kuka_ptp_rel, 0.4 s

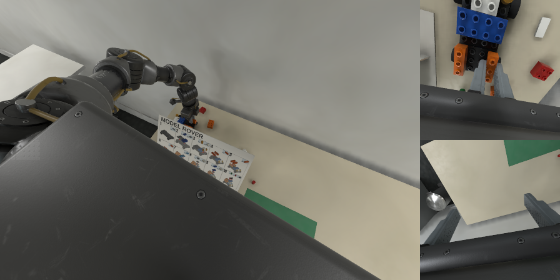R joints -4 135 2 124 -58 34 136, 357 -478 549, 0 0 -100, 0 100 0, 110. L joints 59 40 -97 65 -56 -10 30, 509 404 61, 0 0 -100, 99 13 0, 14. Torso joints 884. Base. Head 32 62. Camera 104 34 831, 40 25 -88, 53 -85 0

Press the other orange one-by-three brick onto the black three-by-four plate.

R: PTP_REL {A1 0.07, A2 -0.02, A3 -0.04, A4 0.01, A5 -0.02, A6 0.01, A7 -0.04}
L: PTP_REL {A1 -0.36, A2 -0.13, A3 -0.02, A4 -0.16, A5 0.36, A6 -0.11, A7 -0.07}
L: GRIP(0.3)
